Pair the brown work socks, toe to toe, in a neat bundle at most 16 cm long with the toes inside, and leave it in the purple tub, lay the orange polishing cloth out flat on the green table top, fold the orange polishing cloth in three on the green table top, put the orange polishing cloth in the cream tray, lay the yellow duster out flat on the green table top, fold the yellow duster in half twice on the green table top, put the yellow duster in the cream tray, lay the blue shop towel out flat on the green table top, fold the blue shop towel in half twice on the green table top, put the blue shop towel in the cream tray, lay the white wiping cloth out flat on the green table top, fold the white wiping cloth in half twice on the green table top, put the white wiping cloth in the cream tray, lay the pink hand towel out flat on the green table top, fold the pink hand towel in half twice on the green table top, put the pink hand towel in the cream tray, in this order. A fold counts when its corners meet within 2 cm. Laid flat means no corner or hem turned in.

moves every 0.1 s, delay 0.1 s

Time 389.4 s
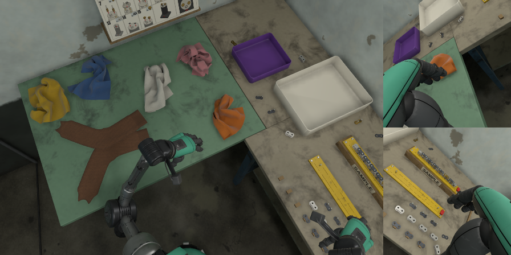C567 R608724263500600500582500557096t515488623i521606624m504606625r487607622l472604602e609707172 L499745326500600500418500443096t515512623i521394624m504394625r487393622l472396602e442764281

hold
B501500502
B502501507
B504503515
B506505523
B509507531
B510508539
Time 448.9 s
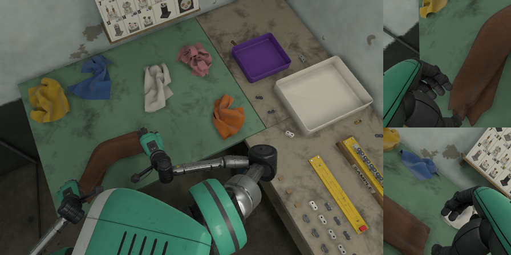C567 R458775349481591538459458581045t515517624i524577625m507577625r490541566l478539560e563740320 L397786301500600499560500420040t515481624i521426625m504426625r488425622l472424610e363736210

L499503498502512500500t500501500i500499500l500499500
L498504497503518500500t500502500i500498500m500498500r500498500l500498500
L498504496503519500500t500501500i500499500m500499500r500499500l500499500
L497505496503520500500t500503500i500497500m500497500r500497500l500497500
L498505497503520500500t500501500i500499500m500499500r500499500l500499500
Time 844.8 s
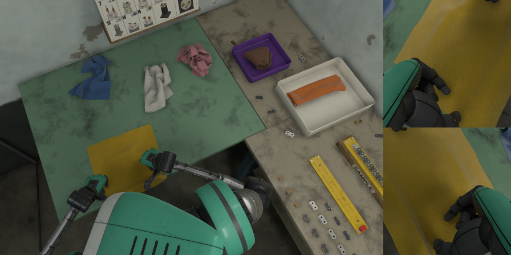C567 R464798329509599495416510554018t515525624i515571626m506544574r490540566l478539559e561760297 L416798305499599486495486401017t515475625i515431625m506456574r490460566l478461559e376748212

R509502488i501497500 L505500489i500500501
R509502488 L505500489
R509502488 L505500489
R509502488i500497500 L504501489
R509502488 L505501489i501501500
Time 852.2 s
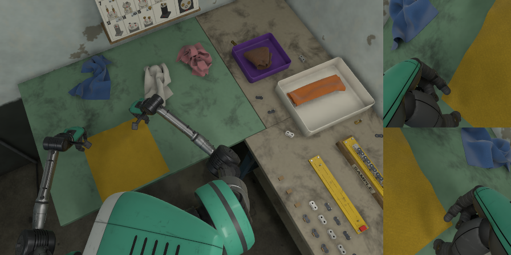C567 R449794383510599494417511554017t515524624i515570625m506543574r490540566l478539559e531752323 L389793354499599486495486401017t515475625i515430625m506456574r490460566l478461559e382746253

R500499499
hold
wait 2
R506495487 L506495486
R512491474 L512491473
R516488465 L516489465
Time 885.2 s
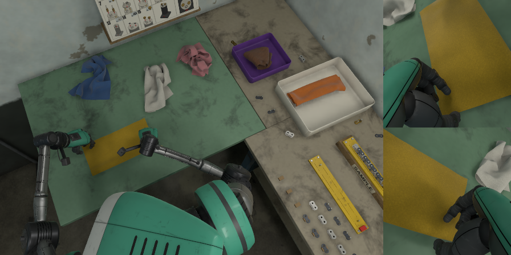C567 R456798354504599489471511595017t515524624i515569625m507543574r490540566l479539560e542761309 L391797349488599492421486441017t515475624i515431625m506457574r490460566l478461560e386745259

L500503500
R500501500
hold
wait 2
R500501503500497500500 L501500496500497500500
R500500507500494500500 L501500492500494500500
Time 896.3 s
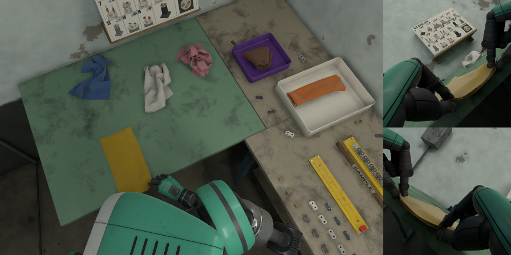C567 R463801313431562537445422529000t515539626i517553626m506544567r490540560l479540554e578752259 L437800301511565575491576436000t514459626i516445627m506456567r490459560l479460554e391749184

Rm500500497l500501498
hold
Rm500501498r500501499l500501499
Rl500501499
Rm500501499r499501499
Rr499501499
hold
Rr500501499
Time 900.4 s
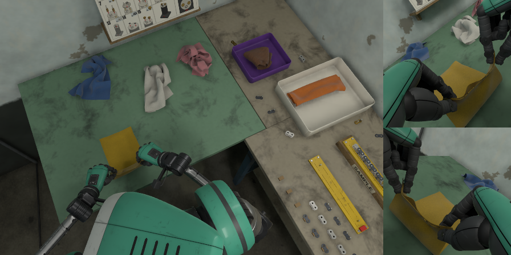C567 R453777333464593495425474561000t514540625i517554626m506545563r490543556l478542551e551769279 L427777321524594523504523403000t515459626i521446627m506455563r490457556l478458551e368738217

R490493521485504492500 L490491521485496492500e498497532
R491494520486504492500 L491493520486495493500
R492495520486505492500 L491495520486495493500
R491496520486505493500 L491497520486495493500
R491498521486505493500 L490498521486495493500
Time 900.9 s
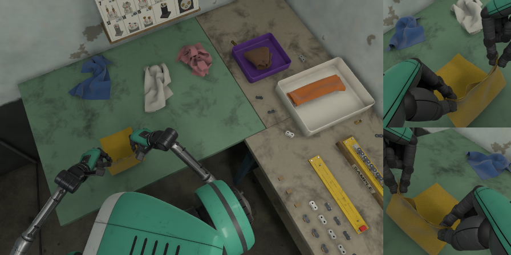C567 R448774342476593473428502570000t514541625i517554626m506545563r490543556l478542551e535769295 L422774330536593500513495401000t514458626i521446627m506454562r489457556l478458551e368738232

R490501522487505492500e478487534 L490500522485495495500
R489504522488505490500e483483536 L490503522485495496500
R490507523489505490500 L490507522486495497500
R490509523489505490500e483482530 L489509522486495498500
R490511521490505491500e484480529 L490511522486495498500
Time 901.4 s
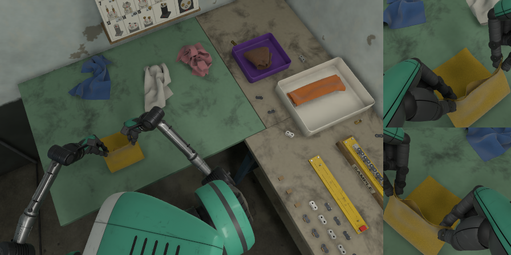C567 R443776353487588455437528572000t514541625i517554626m506545563r490543556l478542551e524761311 L417775341545587481520469407000t514458625i521446626m506454562r489457556l478458551e373737249

R490511521491504491500 L490512522487496498500
R490512520493503493500e486481522 L491513520490498498500
R490514519494501495500e489482520 L491515519493499499500
R492516519496501496500 L491516518494499499500
R492517517496500497500e488483514 L492517518495500499500
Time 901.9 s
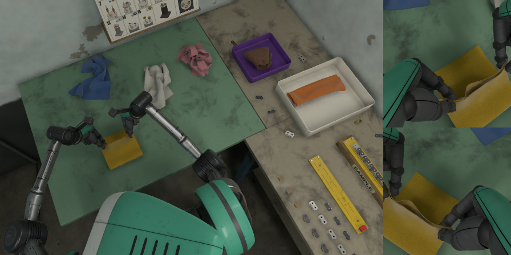C567 R439782363496582443445546569000t514541625i517554626m506545563r490543556l478542551e517752322 L412782350549580466522451415000t513458625i521447626m506454562r489457556l478458551e381736263

R492516516496500497500 L493516516495500499500
R494514515497500497500e488483512 L494514514496500500500
R494512512 L495511512497499500500
R495510510 L495509510
R496508508500501500500 L496508509500500500500
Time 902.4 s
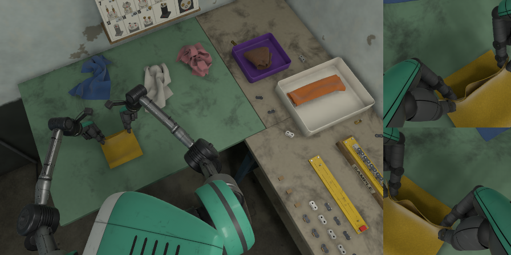C567 R435789370500578438447553566000t513541625i517554626m506545563r490543556l478542551e510744327 L409789358551576460521444420000t513458625i521447626m506454562r489457556l478458551e389733272

R497506507 L496507508
R497505506499500499500 L497505506499500500500
R497504505 L498504504
R499502503 L499502502
hold
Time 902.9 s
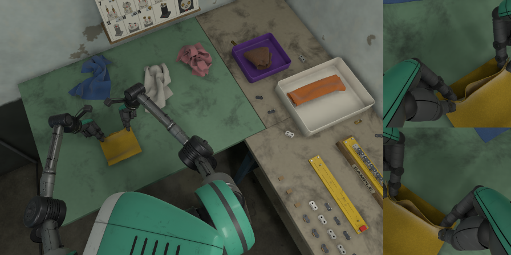C567 R434792373501578437448554566000t513541625i517554626m506545563r490543556l478542551e506741328 L408792361551576459521443420000t513458625i521447626m506454562r489457556l478458551e393731277

hold
hold
hold
R499503501 L499503501
R499505501 L499506502
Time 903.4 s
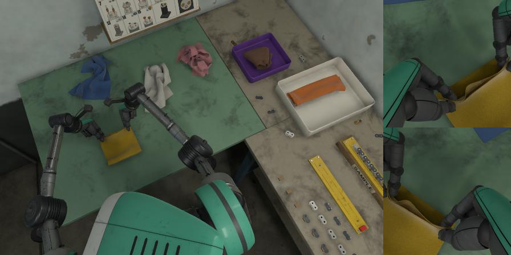C567 R434792373501578437448554566000t513541625i517554626m506545563r490543556l478542551e506741328 L408792361551576460521444420000t513458625i521447626m506454562r489457556l478458551e393731277

R499506502 L499507502
R500506502 L500506502
R500506502 L500506502
R500506501 L499506502
hold
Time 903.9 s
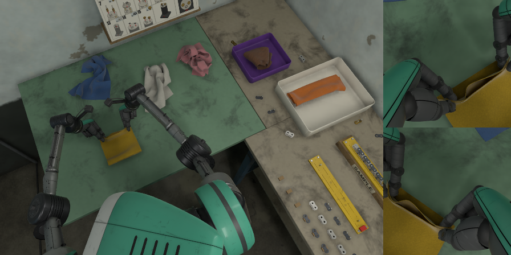C567 R433795374501578437448554566000t513541625i517554626m506545563r490543556l478542551e505740328 L407795362551576459521443420000t513458625i521447626m506454562r489457556l478458551e396731279

hold
R500500500
hold
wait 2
R502498498t503513496i502485495m500500501r500500501 L501498497t503486495i498515494m500501501r500500501l500500501
R503497495t502508498i500491497m500499505r500499504l500499501 L502497495t503492497i498510496m500501505r501502503l500500503
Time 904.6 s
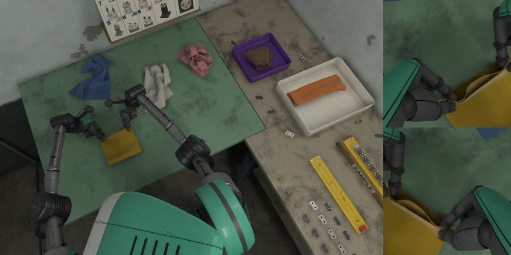C567 R433796374501578437448554566000t513541625i518554626m506545563r490543556l478542551e505740328 L407796362551576460521443420000t512458625i519447626m506455563r489457556l478458551e395731279

R504496495t502496499i498502499m500499509r500498508l500499505 L502496494t503504499i498498499m500501508r501503506l501502506
R504496496t501500499i498500499m500501507r500499506l501498505 L501496495t505501499i500500499m500499507r500502508
R503496499t502494499i499505499m500500506r500500502 L500497497t505506499i498494499m500500506
Rt501497499i499503499r500500502l500500502 L499498499t503503500i498496500m500501504l500500502
R500498502t501493500i499507500l500500502 L498498501t501508500i498492500m500500502r500500502
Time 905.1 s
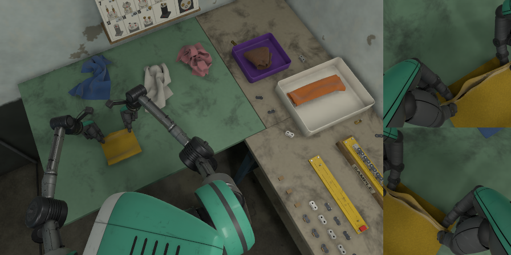C567 R435794373501578437448554566000t515536624i516557625m506544573r490541563l479540556e507742328 L407794360551576460521444420000t516464624i516443625m506456573r490460565l478460557e393733276

R500498504t500497500i499503500r500500502 L496498503t499504500i499496500m500501501l500500502
R499498508t500493500i499507500r500500502l500500502 L495498506t499508500i499492500
R498499510t500497500i500503500r500499501 L493499507t500503500i500497500
R497499510t500493500i500507500r500499501l500500501 L493498508t500506500i500494500l501501501
R498498509t500497500i500503500l501499501 L493498507t500502500i500497500
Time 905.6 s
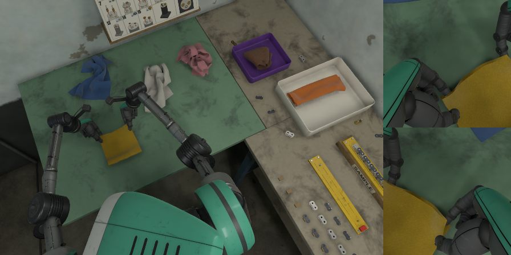C567 R434794376501578437448554566010t515529624i516564625m506544574r490540566l478540559e504738329 L405794363551576459521443420011t515472624i515435625m506457574r490460566l478460559e396729280

R499495508t500496500i500504500 L495495506t500504500i500496500
R500491507t500497500i499503500 L495492504
R501487505 L495487503
R501485504 L496485502
R500489502 L498489501
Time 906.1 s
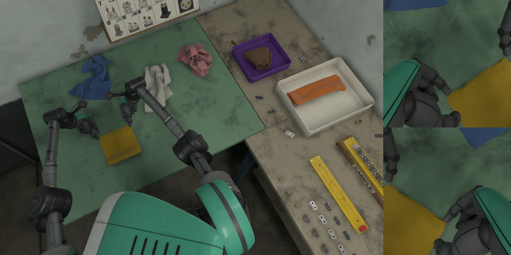C567 R434789380501578437448554566017t515524624i515569625m506544574r490540566l479539560e502734331 L402789365551576459521443420017t515475624i516431625m506457574r490460566l479461560e398725283

hold
R500499500
hold
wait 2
R499498492504497501500 L495496500505501504500
R497497485508495501500 L491492500510503507500t500501500i500499500
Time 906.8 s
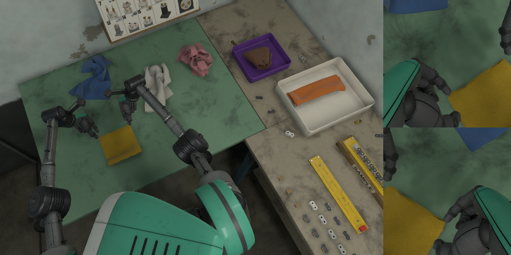C567 R434788379501579439447552566017t515524624i515569625m506544574r490540566l479539560e504735331 L401788365549578461522445419017t515475624i516431625m506457574r490460566l479461560e396726281

R497498479510493501500 L489490498513504509500
R497497479510493501500 L490488498513504509500t500501500e473508475
R498498479509493501500 L491488498513503509500
R498498480509493501500i500501500 L492487499513503509500t500501500i499499500
R498499480509493501500 L492488498512504509500
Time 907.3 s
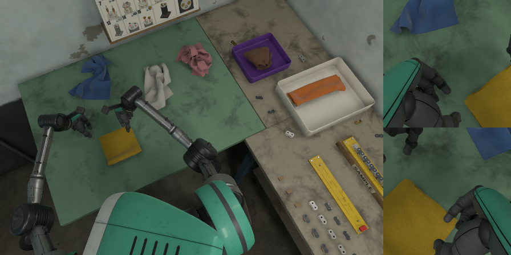C567 R433787370506588454438539568017t515524624i515569625m506544574r490540566l479539560e512746326 L395783365533592477523469408018t515476624i515430625m506457574r490460566l479461560e382730269

R498499480509493501500 L491487497512504509500t500501500
R499499480509494501500 L492487496512504508500i500499500
R499499481509494501500 L493486495513503509500
R499501480509494501500 L493484494515502509500
R500503479509494501500 L494483492516500509500
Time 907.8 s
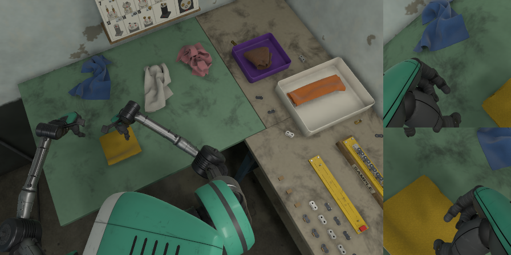C567 R432787361508595470430527566018t515524624i515570625m506544574r490540566l479539560e519752322 L391776364516599498521494402019t515477624i515429625m506457574r490460566l479461560e374732257

R501506478508495500500 L493480492517499509500
R502508478508496500500 L494479492517499510500
R501510479508496501500 L494480493517499510500
R501511480509495501500 L495482493517499509500e491500476
R501510485509495501500 L496486495517499509500
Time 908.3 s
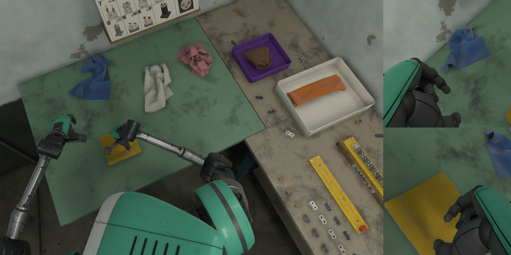C567 R433792351509599486424516563018t515524624i515570625m506544574r490540566l479539560e526757317 L387766361499596527521527406020t515477624i515429625m506457574r490460566l479461560e369733244

R501509490508496500500 L498491496515499509500
R501508495 L500496497510499506500
R501507498502499500500
R500506499
R500506499
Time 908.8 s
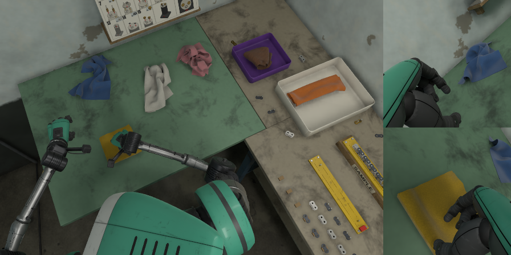C567 R433796348509599494422511561018t515524624i515570625m506544574r490540566l479539560e529759315 L386763361491591541519542411020t515477624i515429625m506457574r490460566l479461560e368735238

R500504499
R500504500
R500503500
R500503500
R500502500t500499500
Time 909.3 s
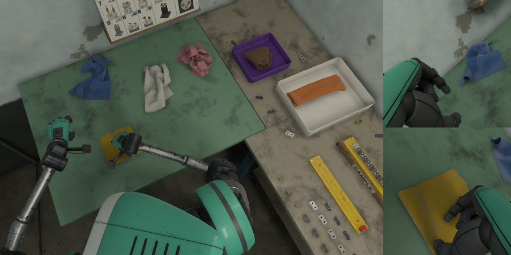C567 R433798348509599494422511561018t515524624i515570625m506544574r490540566l479539560e529759314 L386763361491591541519542411020t515477624i515429625m506457574r490460566l479461560e368735238

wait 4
Rt500500501
hold
R501501500
Rt500501500
hold
R500500500
hold
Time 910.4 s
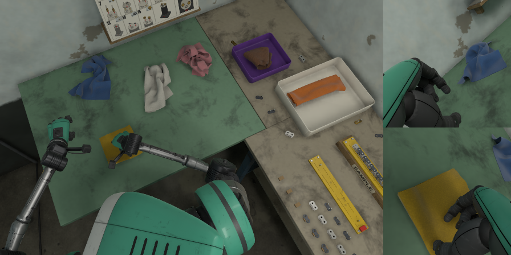C567 R433798348509599494422511561019t515523625i515570625m506544574r490540566l479539560e529759314 L386763361491591541519542411020t515477624i515429625m506457574r490460566l479461560e368735238

Rt500501500
hold
R501500499t500501499
R502500496
R504500492i500500501
R506500487
R509500483t500499500e512502497
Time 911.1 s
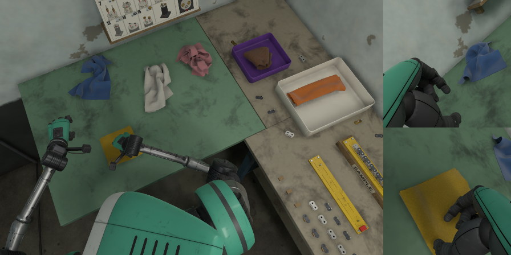C567 R435798345509599494422511561018t515524624i515571626m506544574r490540566l479539560e531760313 L386763361491591541519542411020t515477624i515429625m506457574r490460566l479461560e368735238

R510501480
R511501478
R512501476i500499499
R512501476
R511500477
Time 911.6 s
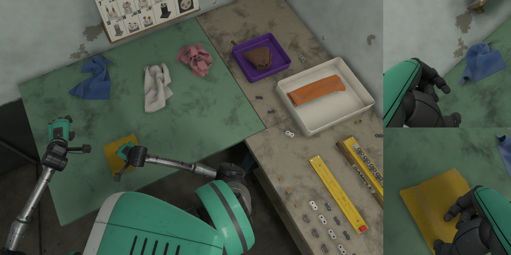C567 R440798334509599494422511561018t515524624i515570625m506544574r490540566l479539560e538762310 L386763361491591541519542411020t515477624i515429625m506457574r490460566l479461560e368735238

R510500479
R510500480
R510500481
R510500481
R509500480
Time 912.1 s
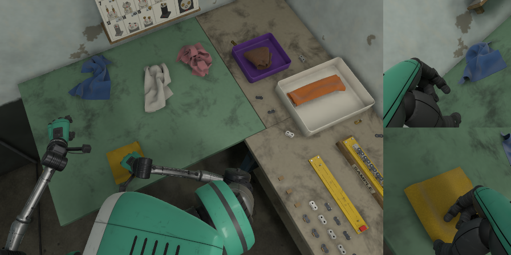C567 R445798324509599494422511561018t515524624i515570625m506544574r490540566l479539560e544763306 L386763361491591541519542411020t515477624i515429625m506457574r490460566l479461560e368735238

R510500480
R509500482
R508500484
R507501486
R506500488
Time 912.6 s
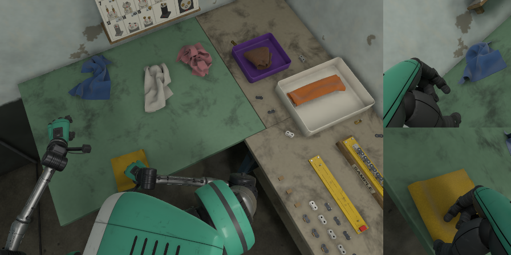C567 R450798316509599494422511561018t515524624i515570625m506544574r490540566l479539560e548764302 L386763361491591541519542411020t515477624i515429625m506457574r490460566l479461560e368735238

R505500490
R505500491
R503500493
hold
hold
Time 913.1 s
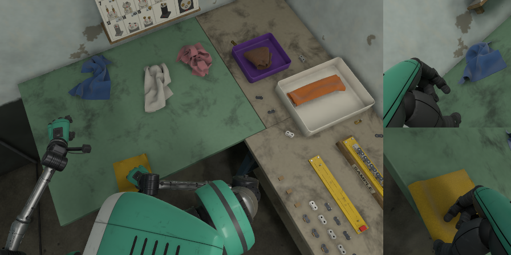C567 R452798312509599494422511561018t515524624i515570625m506544574r490540566l479539560e550764300 L386763361491591541519542411020t515477624i515429625m506457574r490460566l479461560e368735238

R500500500
hold
Ri500500501
R501500498499498500500
R502500496499496499500
R503501495499495498500
R503501496499495498500
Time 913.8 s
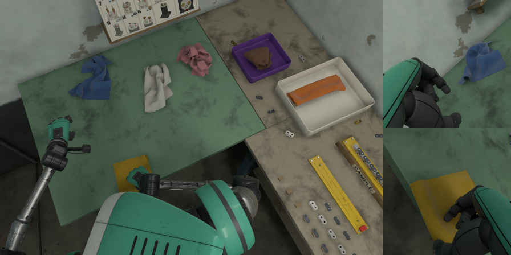C567 R452798311510599493419512558019t515524624i515571626m506544574r490540566l479539560e550763301 L386763361491591541519542411020t515477624i515429625m506457574r490460566l479461560e368735238

R503501496498495498500i500499499
R503501496498495499500
R503501497499497499500
hold
hold
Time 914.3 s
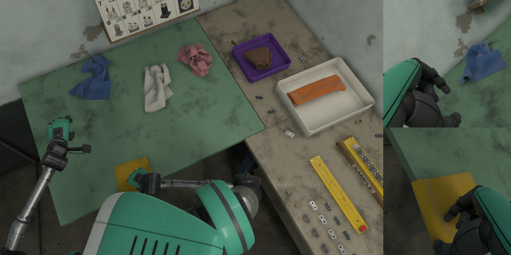C567 R453798309512599492416515553018t515524624i516570625m506544574r490540566l479539560e551763302 L386763361491591541519542411020t515477624i515429625m506457574r490460566l479461560e368735238

Ri501500500
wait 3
R501495499502499503500t500499500i500502500
R502490499503499505500t500498500i499503500
R503488498504499507500
R503489497504499507500t500498500i499502500
R503492496505499507500
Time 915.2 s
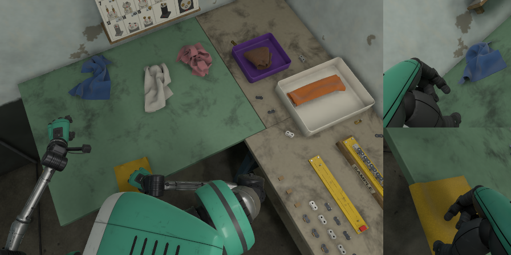C567 R454794309504600497415505552022t515522624i515573625m506544574r490540566l479539560e556761301 L386763361491591541519542411020t515477624i515429625m506457574r490460566l479461560e368735238

R503494497505499508500t500498500
R503498496506498510500i500501500e523490495 L500500500
R503500495507497513500
R504501493508497515500
R504502492508497515500t500498500i500501500
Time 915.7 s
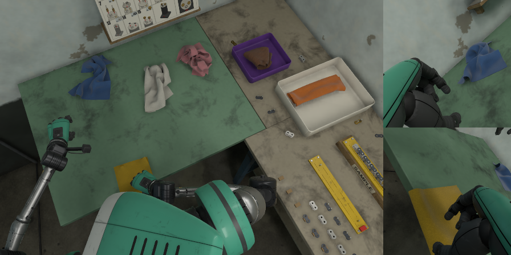C567 R455793307485599508414483548024t515520624i515574625m506544574r490540566l479539560e568756297 L386763361491591541519542411020t515477624i515429625m506457574r490460566l479461560e368735238

R504502492508496515500
R503503492508496515500i500501500
R502504493508496516500i500501500
R502504493508496516500t500499500i500501500
R502504494508496515500i500501500
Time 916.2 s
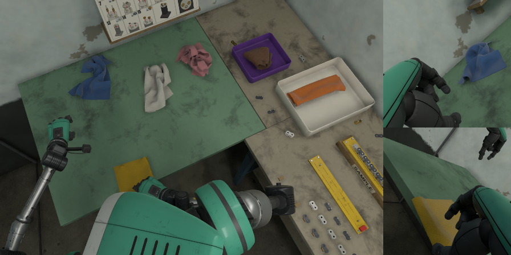C567 R455794304459589519420454538027t515518624i515575625m506544574r490540566l479539560e579750288 L386763361491591541519542411020t515477624i515429625m506457574r490460566l479461560e368735238

R500504495508496515500i500501500
R498505497507498515500
R497506498506499513500t500499500i500501500
R496507500505499510500
R500510501504500506500e442503392
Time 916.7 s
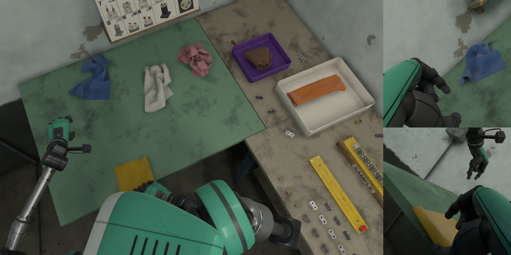C567 R453796303438574526431433529028t514517624i515577625m506544574r490540566l479539560e575754254 L386763361491591541519542411020t515477624i515429625m506457574r490460566l479461560e368735238

R503511500502501504500e446497420
R502509500502501505500
R499507502504500508500e474502482
R497506503505500511500e478505492
R495504504504500509500
